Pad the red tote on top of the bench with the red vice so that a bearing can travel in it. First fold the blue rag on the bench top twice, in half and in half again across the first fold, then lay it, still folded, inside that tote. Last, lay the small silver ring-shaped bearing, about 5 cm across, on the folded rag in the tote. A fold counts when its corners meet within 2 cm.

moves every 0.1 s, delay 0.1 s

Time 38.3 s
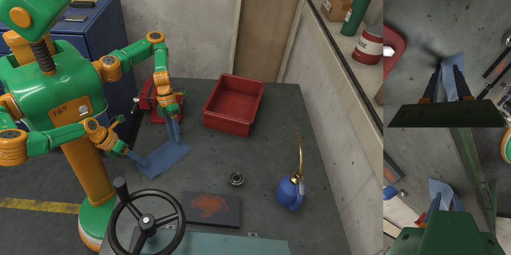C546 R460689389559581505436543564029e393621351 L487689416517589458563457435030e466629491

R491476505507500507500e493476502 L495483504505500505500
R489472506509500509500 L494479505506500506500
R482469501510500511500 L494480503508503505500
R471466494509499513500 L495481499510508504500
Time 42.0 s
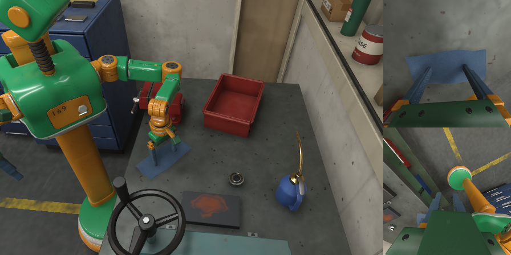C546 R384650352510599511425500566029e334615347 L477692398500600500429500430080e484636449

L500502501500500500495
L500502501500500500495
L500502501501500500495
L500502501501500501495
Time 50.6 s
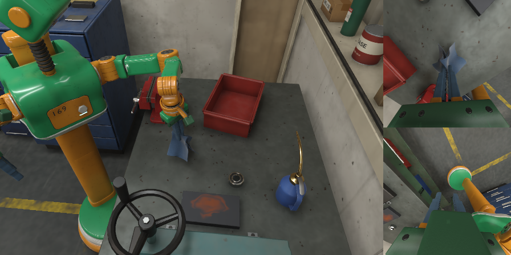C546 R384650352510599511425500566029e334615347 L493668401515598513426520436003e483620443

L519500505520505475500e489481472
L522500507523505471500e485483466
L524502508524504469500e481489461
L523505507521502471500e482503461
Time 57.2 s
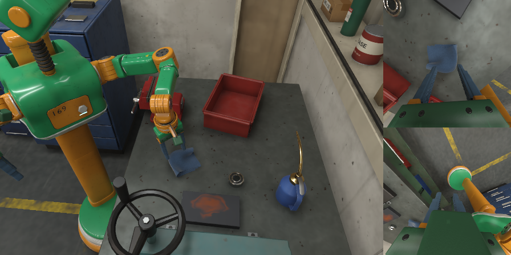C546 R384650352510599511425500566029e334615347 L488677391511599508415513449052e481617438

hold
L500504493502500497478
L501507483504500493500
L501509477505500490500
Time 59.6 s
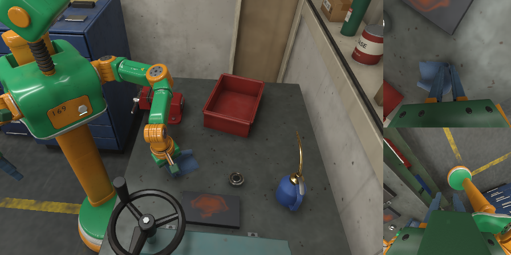C546 R384650352510599511425500566029e334615347 L488691380520597512417524450015e477623423

L498500500503500495500
L498500500503500495497
L498500500503500494500
L498500500503500494497
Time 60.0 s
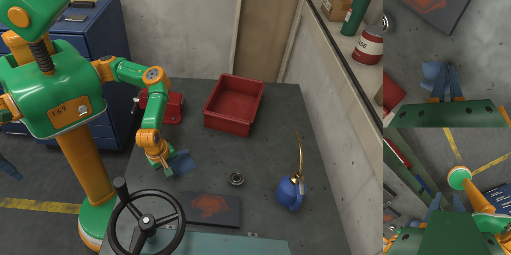C546 R384650352510599511425500566029e334615347 L487691379528595517419533451009e474623419

L499500500503500494500
L499500501503500495500
L499500501503500496500
L500500501502500496500
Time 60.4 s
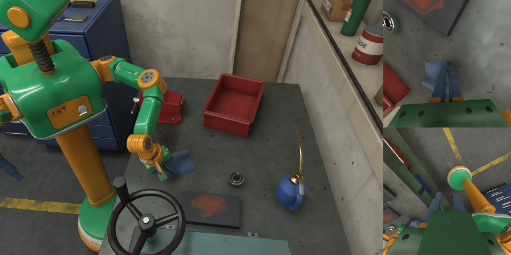C546 R384650352510599511425500566029e334615347 L487690379535591522422541453006e471623415

hold
L500500502500500499500
hold
L500500501
hold
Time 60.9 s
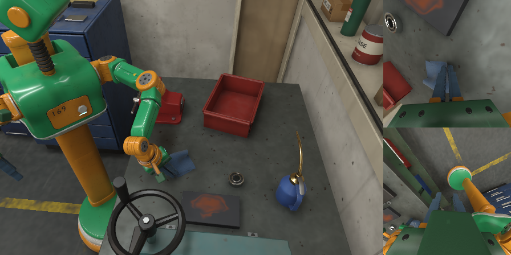C546 R384650352510599511425500566029e334615347 L487690379538590522423544453006e471623415

L501499502500500501490
L503491504499500502500
L506482507498500502500
L509477509498500503500
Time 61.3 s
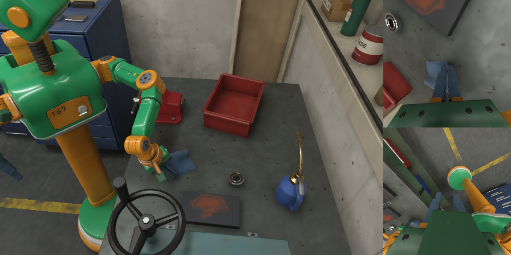C546 R384650352510599511425500566029e334615347 L487689379536591522423543453005e471623416

L511475511499500504500
L513474513499499503500
L516473515499499502500
L519473518499500501500
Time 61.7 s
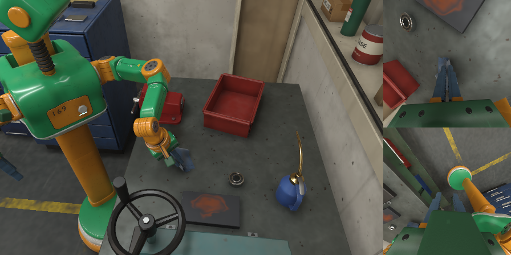C546 R384650352510599511425500566029e334615347 L493677384531593519420536451005e476616425

L521473520499500501500
L518477519500500501500
L514481515
L508489509
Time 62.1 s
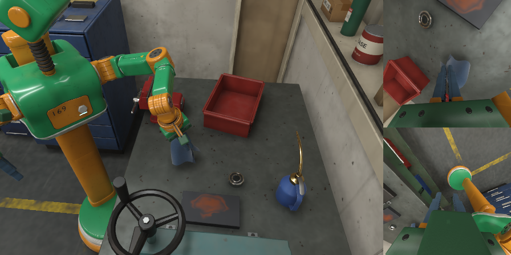C546 R384650352510599511425500566029e334615347 L500667391529594517419534451005e478613431

hold
hold
hold
hold
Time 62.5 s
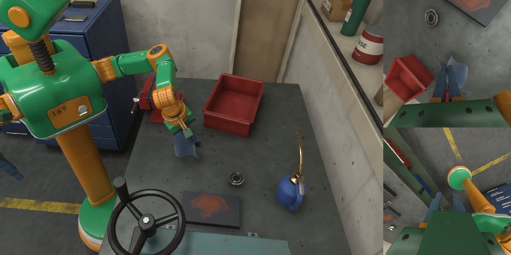C546 R384650352510599511425500566029e334615347 L502664393530594518420534451005e478612433

hold
hold
hold
hold
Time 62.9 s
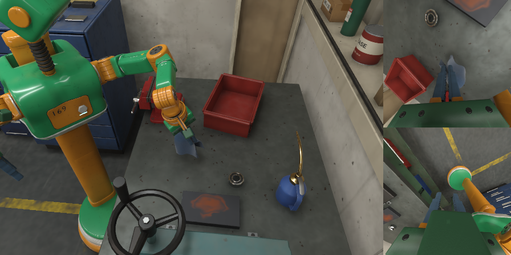C546 R384650352510599511425500566029e334615347 L502664393529594518420534451005e478612433

hold
hold
hold
hold
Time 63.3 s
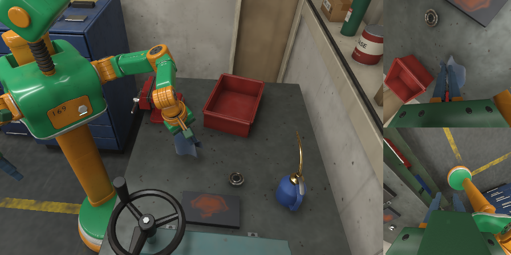C546 R384650352510599511425500566029e334615347 L502664393529594518420534451005e478612433

hold
hold
hold
hold
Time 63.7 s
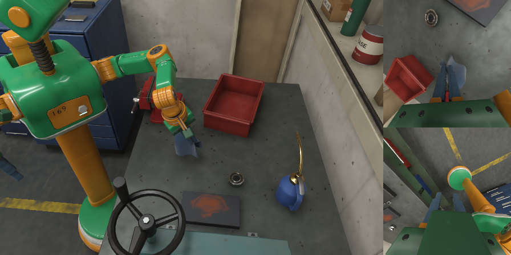C546 R384650352510599511425500566029e334615347 L502664393529594518420534451005e478612433

hold
hold
hold
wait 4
L509500507505500491500
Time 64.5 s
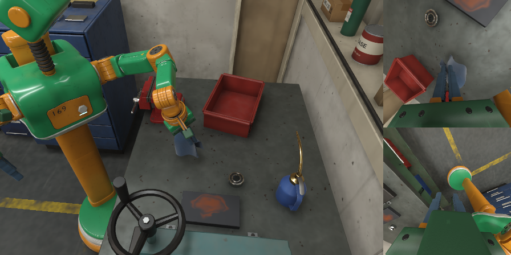C546 R384650352510599511425500566029e334615347 L502664393529594518420534451005e478612433

L519500514511500481500e495497491
L525502519515500474500
L528504521517500472500
L526510520515500476500
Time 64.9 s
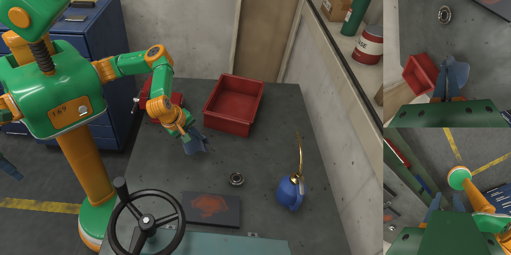C546 R384650352510599511425500566029e334615347 L510665397550581530431559458005e477611430

L521516516511501481500
L507521508506501490500
L494523499
L485521493500500500500
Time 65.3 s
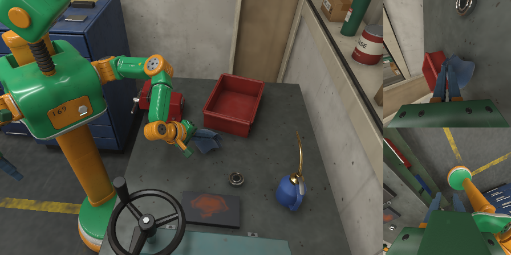C546 R384650352510599511425500566029e334615347 L517673403570557543451582470004e476619424

L481518490
L479516489
L478514488
L479513488
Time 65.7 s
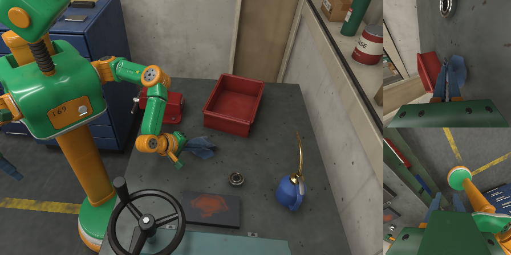C546 R384650352510599511425500566029e334615347 L511680399570557543451582471004e474622419

L479512489499500501500
L480511490
L481510490498500502500
L482510490498500502500
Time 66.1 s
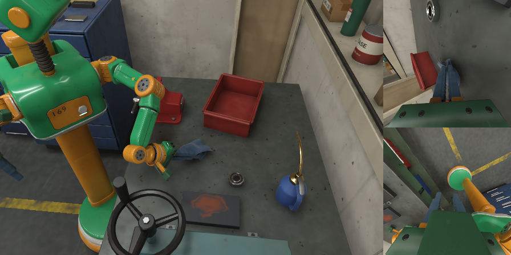C546 R384650352510599511425500566029e334615347 L501685393569558542450581470004e468627411

L484509492499500502500
L491505496
hold
hold
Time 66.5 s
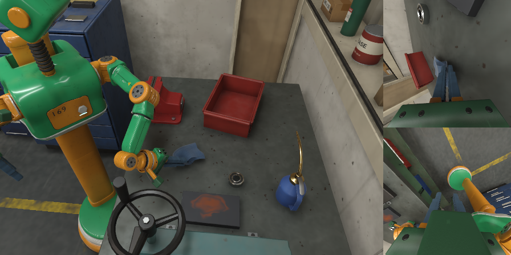C546 R384650352510599511425500566029e334615347 L495688390568560542449580469004e466629409

L500500502499500500500
hold
L500500501
hold
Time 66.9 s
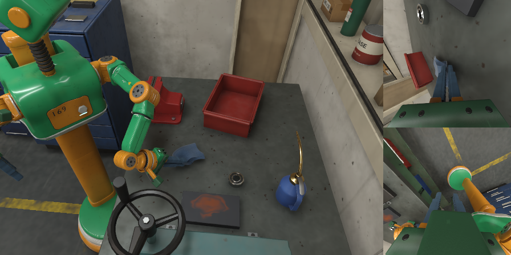C546 R384650352510599511425500566029e334615347 L495688390568560541448580468004e466629409

L500500501500500500530
L502498502
L503496503
L502498503
